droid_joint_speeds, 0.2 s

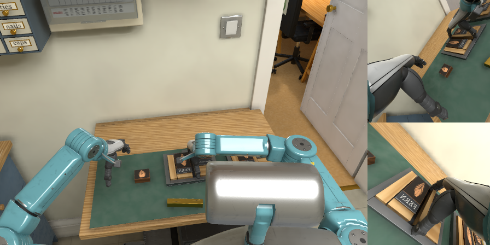R joints 105 6 -85 89 53 -89 80, 582 42 920, 2 -1 -100, 100 3 2, 96, tips 15 -16 120, 21 108 122, 4 114 122. L joints 132 74 -92 116 94 -74 23, 502 304 1034, 1 0 -100, -93 37 0, 96, tips 15 25 116, 21 -118 117, 5 -119 117. Torso joints 184. Camera -155 171 1729, 77 -10 -63, -15 -99 -3

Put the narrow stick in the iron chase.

[-0.02, 0.00, -0.01, 0.00, -0.01, 0.01, 0.01, 0.00, 0.000, 0.000, 0.000, 0.000, 0.000, 0.000, 0.000, 0.000, 0.000, 0.00, 0.00, 0.00, 0.00, 0.00, 0.00, 0.00, 0.00, 0.000, 0.000, 0.000, 0.000, 0.000, 0.000, 0.000, 0.000, 0.000, 0.000]
